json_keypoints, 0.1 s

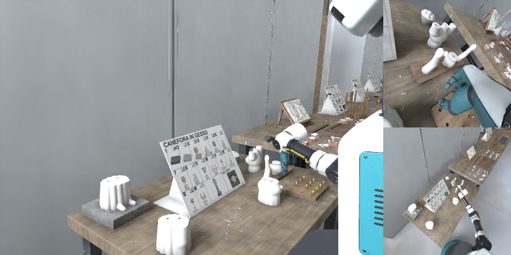R 491 -710 94, -1 0 -100, 53 -85 0, 12, tips 15 28 124, 15 65 125, 6 44 75, -10 40 66, -22 40 59. Base. Camera -13 558 585, 62 -75 -22, -77 -64 1
{"arm": {"points": [492.2, -709.2, 213.6, 482.7, -696.2, 93.6, 499.5, -723.1, 93.5], "thumb": [15.2, 27.8, 124.0], "index": [15.2, 65.4, 125.1], "middle": [6.2, 43.6, 74.7], "ring": [-10.1, 40.3, 66.5], "little": [-21.6, 39.5, 59.3]}, "base": [0.0, 0.0, 0.000]}

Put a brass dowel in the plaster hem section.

{"arm": {"points": [461.8, -745.1, 196.9, 454.5, -731.1, 76.9, 469.3, -759.7, 77.0], "thumb": [14.9, 27.3, 124.1], "index": [15.0, 66.0, 125.1], "middle": [5.8, 43.7, 74.3], "ring": [-10.4, 40.4, 66.2], "little": [-21.4, 39.6, 59.3]}, "base": [-0.1, 0.0, 0.000]}
